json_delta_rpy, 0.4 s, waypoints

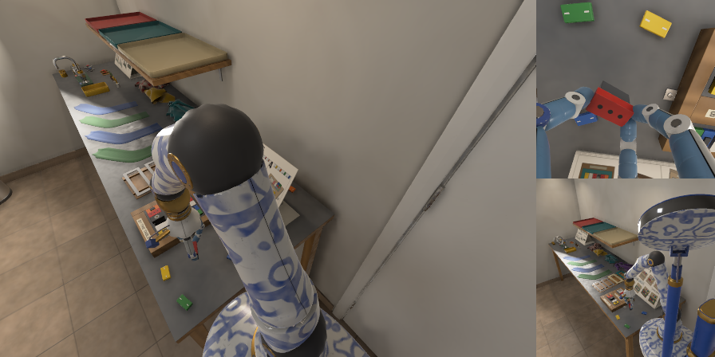R 429 47 113, 1 1 -100, 95 -31 1, 32, tips 0 -46 147, 8 11 148, -10 9 148. Base. Head -39 45. Camera 4 100 743, 55 -44 -70, -63 -78 0

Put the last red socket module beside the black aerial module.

{"arm": {"position": {"x": 81.1, "y": 10.2, "z": 24.5}, "rotation": {"roll": 0.6, "pitch": 0.1, "yaw": -25.0}, "grip": 0.12, "thumb": {"thumb_x": 0.0, "thumb_y": 10.7, "thumb_z": -1.6}, "index": {"index_x": 0.0, "index_y": -4.4, "index_z": -0.7}, "middle": {"middle_x": 0.5, "middle_y": -5.6, "middle_z": -1.6}}, "base": {"forward": 0.0, "left": 0.1, "turn_left": 0.0}}
